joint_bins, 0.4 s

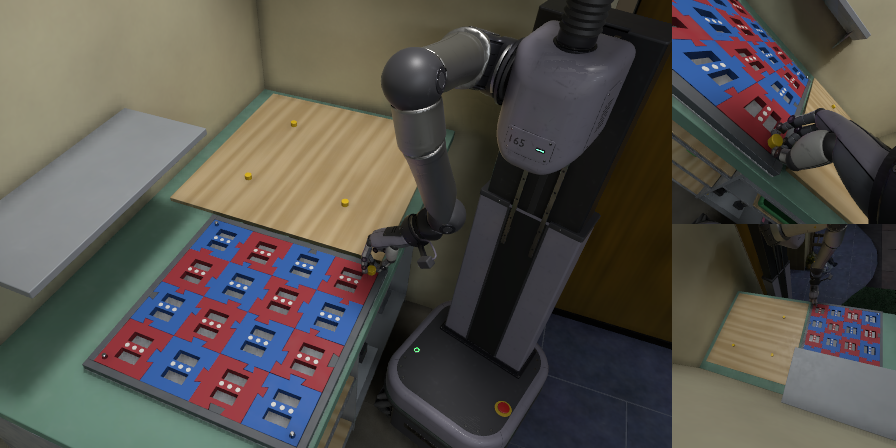R joints 111 -5 18 130 70 62 26, 324 -150 849, 14 -6 -99, 29 -95 10, 0, tips 11 36 103, 25 58 107, 5 39 102, -8 36 46. Torso joints 834. Base. Camera 926 250 1655, -55 -47 -69, -65 76 0

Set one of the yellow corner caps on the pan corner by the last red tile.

128 128 128 128 128 128 128 129 131 112 129 125 134 127 128 148 130 128 127 132 128 128 128 128
